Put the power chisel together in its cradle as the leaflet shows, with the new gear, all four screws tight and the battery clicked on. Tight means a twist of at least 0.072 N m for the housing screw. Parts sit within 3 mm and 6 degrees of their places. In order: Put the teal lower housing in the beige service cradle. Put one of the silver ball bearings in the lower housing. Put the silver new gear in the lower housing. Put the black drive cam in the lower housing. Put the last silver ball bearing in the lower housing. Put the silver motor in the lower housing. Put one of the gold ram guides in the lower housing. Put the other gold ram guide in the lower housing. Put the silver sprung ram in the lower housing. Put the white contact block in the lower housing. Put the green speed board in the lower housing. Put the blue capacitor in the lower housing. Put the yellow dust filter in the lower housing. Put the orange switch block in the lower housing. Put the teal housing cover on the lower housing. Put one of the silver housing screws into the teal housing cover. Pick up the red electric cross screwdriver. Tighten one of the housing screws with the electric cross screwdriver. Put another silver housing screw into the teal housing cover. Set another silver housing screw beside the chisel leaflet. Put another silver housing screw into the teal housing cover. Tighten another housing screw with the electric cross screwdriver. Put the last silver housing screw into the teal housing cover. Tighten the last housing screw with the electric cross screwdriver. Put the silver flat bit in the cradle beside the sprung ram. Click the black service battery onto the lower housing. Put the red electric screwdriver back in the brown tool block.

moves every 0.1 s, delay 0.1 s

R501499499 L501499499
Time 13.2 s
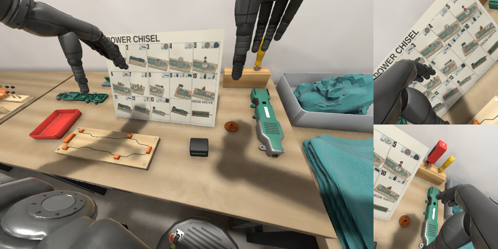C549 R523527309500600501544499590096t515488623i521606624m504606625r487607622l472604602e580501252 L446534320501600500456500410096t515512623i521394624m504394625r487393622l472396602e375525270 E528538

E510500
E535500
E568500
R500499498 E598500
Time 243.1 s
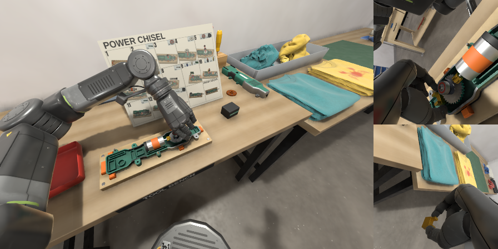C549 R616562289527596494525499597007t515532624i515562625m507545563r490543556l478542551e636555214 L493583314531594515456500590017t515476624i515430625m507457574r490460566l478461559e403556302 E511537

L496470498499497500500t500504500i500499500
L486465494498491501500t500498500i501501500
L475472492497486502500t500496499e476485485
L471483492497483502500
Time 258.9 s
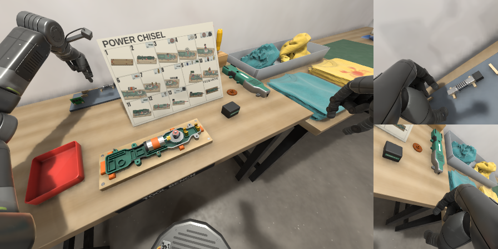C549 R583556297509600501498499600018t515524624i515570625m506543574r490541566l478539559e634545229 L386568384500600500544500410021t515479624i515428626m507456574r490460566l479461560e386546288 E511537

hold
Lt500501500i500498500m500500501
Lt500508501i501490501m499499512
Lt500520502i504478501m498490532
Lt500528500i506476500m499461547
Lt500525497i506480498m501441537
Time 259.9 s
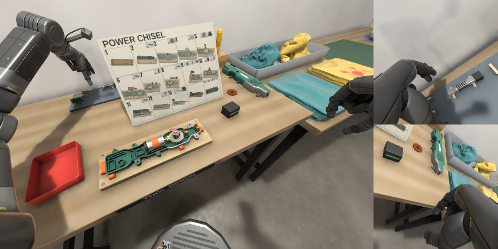C549 R583556297509600501498499600018t515524624i515570625m506543574r490541566l478539559e634545229 L386568384500600500544500410096t515512623i524395624m506396625r490460566l479461560e386546288 E511537

hold
L501499499t500489502i500509501m500507500
L502501501t500484502i500515501m500512500
L504503504500501500500t500484501i500514501m500512500
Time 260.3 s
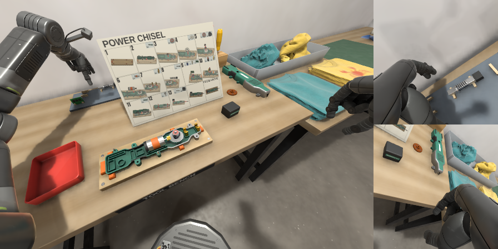C549 R583556297509600501498499600018t515524624i515570625m506543574r490541566l478539559e634545229 L386569384500600500544500410093t515507624i524400625m506398625r490460566l479461560e387546288 E511537

L505506507t500488500i500512500m500512500
L506507509501501500500t500489500i500512500m500512500
L506509509501502500500t500487500i500512500m500512500
L505510508t500487500i500512500m500512500
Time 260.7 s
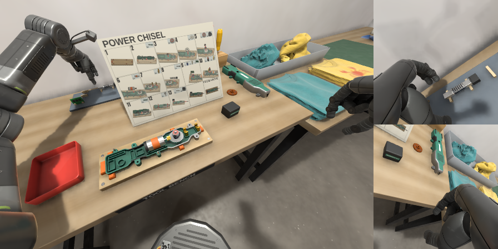C549 R583556297509600501498499600018t515524624i515570625m506543574r490541566l478539559e634545229 L388572387500600501543500410059t515489625i524418625m506414625r490460566l479461560e389547290 E511537

L505510507t500490500i500511500m500512500
L505510506t500493500i500505500m500511500
L505510505t500498500i500504500m500505500
L505511505t500501500i500501500m500501500
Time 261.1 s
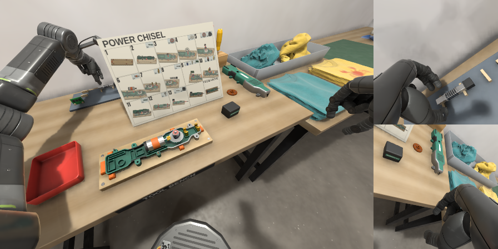C549 R583556297509600501498499600018t515524624i515570625m506543574r490541566l478539559e634545229 L390576390501600500542500409034t515477625i524429625m506428625r490460566l479461560e391548292 E511537

L505511505t500496499i500504499m500502499r500500499l500500499
L505510505t500499500i500501500m500502500r499500500
L504507503t500497500i500502500m500502500r500500499
L502503501t500500501i500499500r500500501
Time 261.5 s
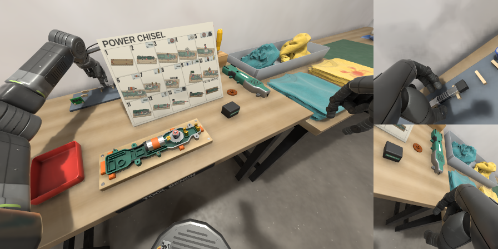C549 R583556297509600501498499600018t515524624i515570625m506543574r490541566l478539559e634545229 L392581393501600501542500409030t515476624i524431625m506430625r490460566l479461559e393550294 E511537

Lt501500500i500499500r501500500l500500501
Lt500501500
hold
Lr499500500
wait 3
